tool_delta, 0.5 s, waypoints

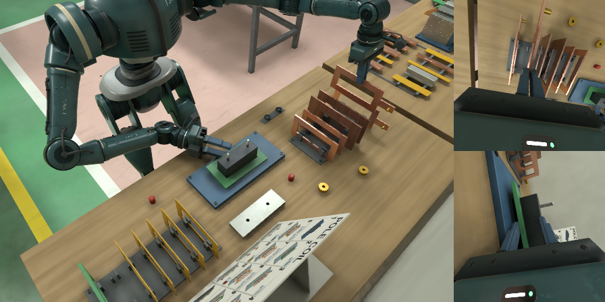R 9 816 666, 96 9 -27, 8 -100 -6, 40. L 425 665 835, 11 98 -14, -74 -1 -67, 5. Base. Camera 868, 1 78 63, 100 -1 0

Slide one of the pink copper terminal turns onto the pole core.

R510506472501495506482 L478582469478527469495 B500500500
